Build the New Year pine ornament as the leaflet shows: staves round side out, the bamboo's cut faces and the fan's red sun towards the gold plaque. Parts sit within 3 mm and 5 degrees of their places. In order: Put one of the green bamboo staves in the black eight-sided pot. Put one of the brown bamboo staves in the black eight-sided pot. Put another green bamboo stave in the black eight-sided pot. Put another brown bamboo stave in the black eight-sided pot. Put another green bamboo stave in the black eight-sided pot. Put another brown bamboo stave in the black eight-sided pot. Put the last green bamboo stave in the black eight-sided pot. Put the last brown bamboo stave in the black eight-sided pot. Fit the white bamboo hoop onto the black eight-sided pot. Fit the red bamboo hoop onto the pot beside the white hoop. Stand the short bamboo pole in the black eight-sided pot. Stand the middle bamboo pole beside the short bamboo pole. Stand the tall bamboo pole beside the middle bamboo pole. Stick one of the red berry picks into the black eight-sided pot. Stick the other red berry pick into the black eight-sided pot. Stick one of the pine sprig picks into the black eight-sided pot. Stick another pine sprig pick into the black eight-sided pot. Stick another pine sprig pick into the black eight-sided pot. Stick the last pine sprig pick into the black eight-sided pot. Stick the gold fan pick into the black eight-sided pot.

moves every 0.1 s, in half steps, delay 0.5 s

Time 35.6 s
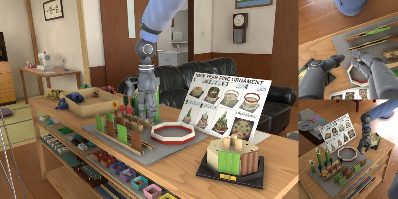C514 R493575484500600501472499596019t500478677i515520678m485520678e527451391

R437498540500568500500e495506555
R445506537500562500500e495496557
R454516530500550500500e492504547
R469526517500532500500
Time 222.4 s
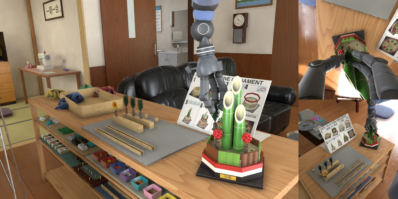C514 R553559457515598490563498577020t500479676i515521677m485522678e528427371

Ri500498499m500495498
R496502502
R494508505
R494510505t500506498i500497499m500493499
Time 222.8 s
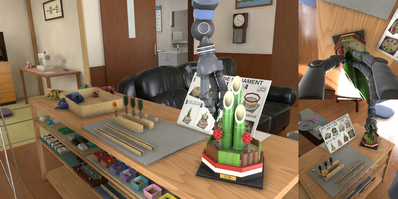C514 R554559457515598490563499577022t500478676i515522678m485523677e528427371

R496510504t500508497i500495498m500492498
R496510502t500509497m500491498
R496510502
R498510500
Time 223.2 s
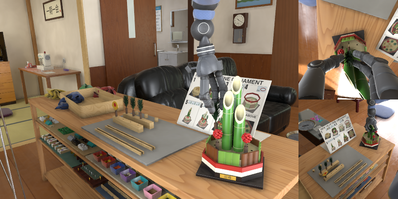C514 R553560457515598490563499577023t500477676i515522678m485523677e528427371

R500510498i500495499
R502510498
R502510498
R500510498
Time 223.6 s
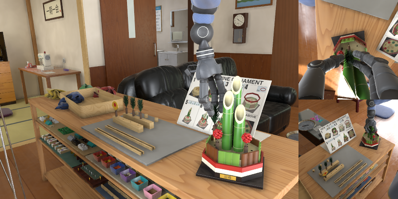C514 R553563458515598490563499577023t500477676i515522677m485523678e528429372

R498510498
hold
R498504498t500507498i500496499m500494498
hold
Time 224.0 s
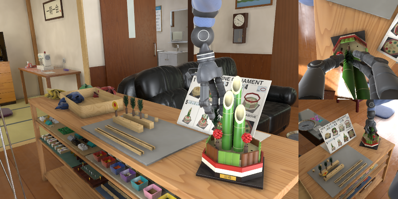C514 R554565458515598490563499577022t500478676i515522677m485523678e528430373

hold
R496484500
R496468500
R498464500t500506498i500496499m500495499
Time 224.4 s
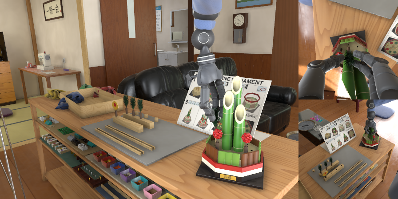C514 R554567458515598490563498577022t500477676i515523678m485522677e528431373

R498470500t500505498i500497499m500496499
R496482500
hold
hold
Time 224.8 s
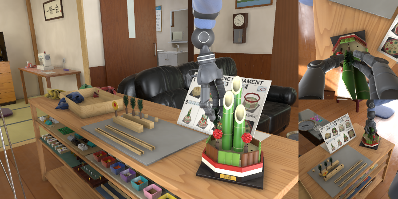C514 R554565457515598490563498577022t500477676i515523678m485522677e528431373

Ri500496499
hold
Rt500506499
hold
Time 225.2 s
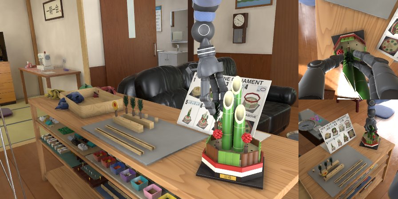C514 R554560457515598490563498577023t500477676i515523678m485522678e528428371

R494500501
R492506503502500500500
R490510505t500505498i500497499m500496499e500500496
R490510503502500500500t500504498m500497499e500500498
R492508503i500498499e499504494
R494508503502500500500t500503499e497510492
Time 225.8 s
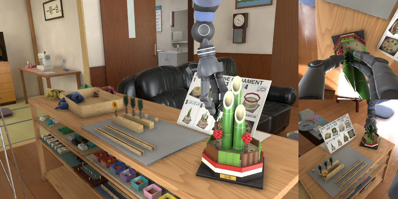C514 R554561457515598490563499577023t500477677i515523678m485522678e528428371

R496508500t500504499i500497499
R500510498t500506498i500496499m500495499
R500514496
R502508498
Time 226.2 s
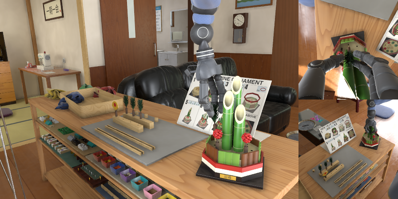C514 R553563458515598491563498577023t500477677i515523678m485522678e528428372

R500508498
R500510498
hold
R496500500
